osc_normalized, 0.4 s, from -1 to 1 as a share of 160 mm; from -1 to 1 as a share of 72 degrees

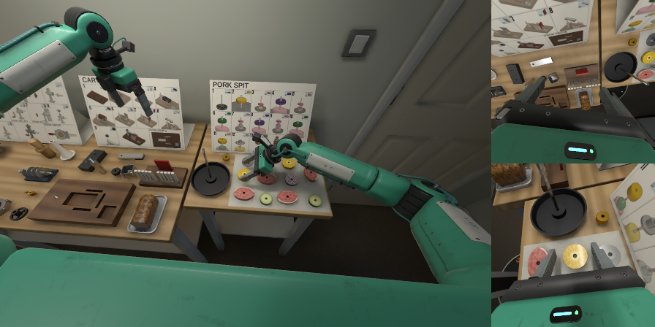R 553 44 48, 0 71 -71, 100 1 0, 70. L 600 404 282, 0 0 -100, -33 -94 0, 110. Base. Head 5 52. Camera 131 8 626, 62 5 -79, 8 -100 0

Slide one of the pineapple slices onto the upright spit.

[0.000, 0.008, -0.179, 0.000, 0.000, 0.000, -0.27, 0.000, 0.000, 0.000, 0.000, 0.000, 0.000, -1.00, 0.000, 0.000, 0.000, 0.000, 0.000]
